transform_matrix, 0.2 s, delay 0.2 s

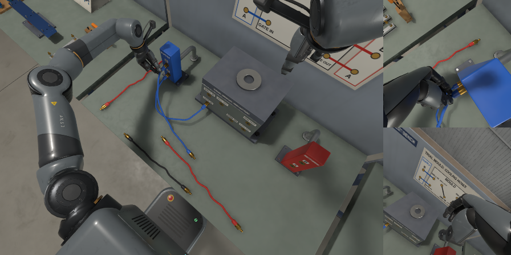R 586 6 555, 0 0 -100, 100 0 0, 30, tips 17 24 124, 26 70 125, 6 70 125, -13 40 67. L 590 473 142, 8 -71 -70, -1 -70 71, 0, tips 16 -38 124, 24 -56 125, 6 -51 126, -13 -40 58. Base. Camera 250 5 871, 27 21 -94, 62 -78 0
right matrix: 0.001 1.000 0.004 0.586 1.000 -0.001 -0.001 0.006 -0.001 0.004 -1.000 0.555; gripper: 0.030; thumb: 0.017 0.024 0.124; index: 0.026 0.070 0.125; middle: 0.006 0.070 0.125; ring: -0.013 0.040 0.067
left matrix: 0.997 -0.008 0.076 0.590 0.048 -0.704 -0.709 0.473 0.059 0.710 -0.702 0.142; gripper: 0.000; thumb: 0.016 -0.038 0.124; index: 0.024 -0.056 0.125; middle: 0.006 -0.051 0.126; ring: -0.013 -0.040 0.058
base: 0.000 0.000 0.000

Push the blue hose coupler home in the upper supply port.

right matrix: 0.001 1.000 0.003 0.585 1.000 -0.001 0.000 0.004 0.000 0.003 -1.000 0.556; thumb: 0.017 0.023 0.124; index: 0.025 0.070 0.125; ring: -0.013 0.040 0.066
left matrix: 0.996 -0.019 0.087 0.604 0.049 -0.702 -0.710 0.470 0.074 0.711 -0.699 0.143; thumb: 0.021 -0.070 0.110; index: 0.023 -0.041 0.119; middle: 0.006 -0.034 0.116; ring: -0.013 -0.043 0.058
base: 0.000 0.000 -0.001
